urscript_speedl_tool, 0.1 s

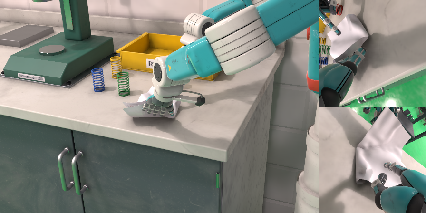R 41 438 957, 12 99 7, -84 14 -53, 0, tips 20 55 58, 17 92 67, 3 27 42, -7 24 39, -14 25 36. L -20 446 779, -24 95 -21, 9 -20 -98, 20, tips 36 -69 49, 18 -95 64, 3 -102 67, -11 -97 63, -26 -82 55. Camera 1324, -2 45 89, 100 4 0

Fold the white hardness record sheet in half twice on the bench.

speedl(in_tool([0.005, 0.037, -0.014, -0.04, -0.10, -0.28]), a=5) # right
rq_move(255) # right
set_thumb([0.000, 0.000, 0.000]) # right
set_index([0.000, 0.000, 0.000]) # right
set_middle([0.000, 0.000, 0.000]) # right
set_ring([0.000, 0.000, 0.000]) # right
set_little([0.000, 0.000, 0.000]) # right
speedl(in_tool([-0.002, 0.002, 0.002, 0.00, 0.00, 0.00]), a=5) # left
rq_move(176) # left
set_thumb([0.000, 0.000, 0.000]) # left
set_index([0.000, 0.000, 0.000]) # left
set_middle([0.000, 0.000, 0.000]) # left
set_ring([0.000, 0.000, 0.000]) # left
set_little([0.000, 0.000, 0.000]) # left
